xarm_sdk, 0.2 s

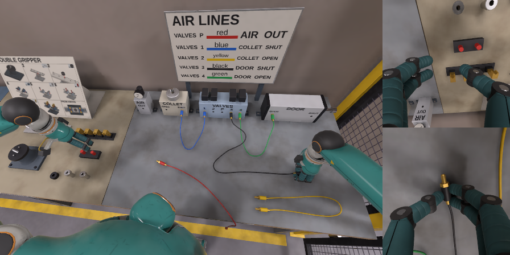R 370 -493 18, -2 -7 -100, -100 3 2, 7, tips 0 -12 145, 12 12 146, -12 12 147. L 348 321 163, 10 -1 -100, 16 99 0, 40, tips 0 29 145, 12 -28 147, -12 -28 146. Base. Camera 106 -171 732, 51 14 -85, 13 -99 -8
right.set_servo_cartesian([370.3, -492.9, 18.3, 179.0, -3.8, -91.6])
right.set_gripper_position(45)
right.move_thumb(0.0, -12.1, 145.1)
right.move_index(11.5, 11.5, 146.2)
right.move_middle(-11.5, 11.7, 147.0)
left.set_servo_cartesian([348.0, 320.6, 163.3, 179.8, 5.5, 170.5])
left.set_gripper_position(268)
left.move_thumb(0.0, 29.0, 145.2)
left.move_index(11.5, -27.9, 146.6)
left.move_middle(-11.5, -27.9, 146.5)
base.move(0.0, 0.0, 0.0)

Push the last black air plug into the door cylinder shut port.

right.set_servo_cartesian([371.2, -493.4, 24.3, 179.1, -3.9, -91.6])
right.set_gripper_position(0)
right.move_thumb(0.0, -6.5, 142.9)
right.move_index(11.5, 7.5, 145.2)
right.move_middle(-11.5, 5.7, 145.0)
left.set_servo_cartesian([348.6, 320.5, 163.3, 179.8, 5.5, 170.5])
left.move_thumb(0.0, 29.1, 145.2)
left.move_index(11.5, -28.4, 146.5)
left.move_middle(-11.5, -27.6, 146.4)
base.move(-0.1, 0.0, 0.0)
